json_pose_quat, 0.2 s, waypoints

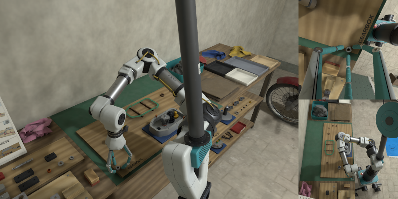R 367 68 30, 0 0 -100, -91 41 0, 34, tips 0 -24 200, 20 12 199, -20 12 199. Base. Camera -107 584 872, 43 -70 -56, -84 -54 3
{"arm": {"position": [0.367, 0.068, 0.030], "rotation": [0.001, 0.545, -0.839, -0.002], "gripper": 0.034, "thumb": [0.000, -0.024, 0.200], "index": [0.020, 0.012, 0.199], "middle": [-0.020, 0.012, 0.199]}, "base": [0.000, 0.000, 0.000]}

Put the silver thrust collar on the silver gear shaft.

{"arm": {"position": [0.367, 0.067, 0.025], "index": [0.020, 0.011, 0.200]}}
